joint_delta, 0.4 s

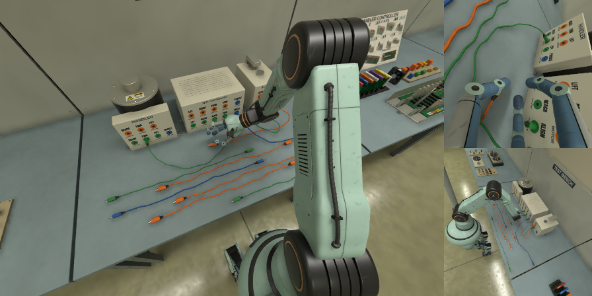R joints 19 37 110 -103 -59 90, 498 39 79, 30 76 -58, 91 -5 41, 31, tips 0 -23 146, 20 12 146, -20 12 147. Torso joints 280. Base. Head -22 55. Camera 39 183 670, 53 -21 -82, -38 -93 0

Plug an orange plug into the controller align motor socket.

R523589378382431510499t500501500i499499500m500500500 B500500500
